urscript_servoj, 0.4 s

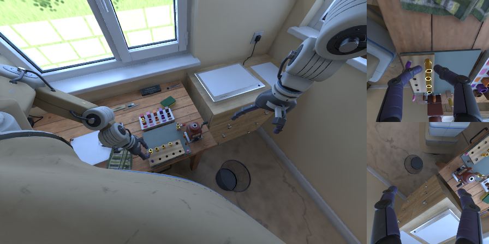R joints 109 11 -100 92 -83 18 81, 390 -123 298, 0 0 -100, 0 100 0, 126, tips 0 -74 146, 0 74 147. L joints 62 64 -117 132 -33 -43 -5, 209 280 61, 18 -19 -97, 73 68 0, 24, tips 0 20 146, 0 -20 147. Torso joints 564. Base. Camera 82 28 669, 50 20 -84, 37 -93 0
servoj([1.9049, 0.1952, -1.7439, 1.6119, -1.4504, 0.3128, 1.4080]) # right
rq_move(0) # right
set_thumb([0.000, -0.074, 0.146]) # right
set_index([0.000, 0.074, 0.147]) # right
servoj([1.0894, 1.1219, -2.0410, 2.3017, -0.5763, -0.7533, -0.0793]) # left
rq_move(207) # left
set_thumb([0.000, 0.020, 0.146]) # left
set_index([0.000, -0.020, 0.147]) # left
set_torso([0.564])
set_base([0.000, 0.000, 0.0000])

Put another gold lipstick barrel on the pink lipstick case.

servoj([1.9082, 0.1959, -1.7425, 1.6117, -1.4524, 0.3160, 1.4070]) # right
servoj([1.3280, 0.7571, -2.0594, 2.2474, -1.0539, -0.5974, 0.5501]) # left
set_torso([0.562])
set_base([0.000, 0.000, -0.0005])
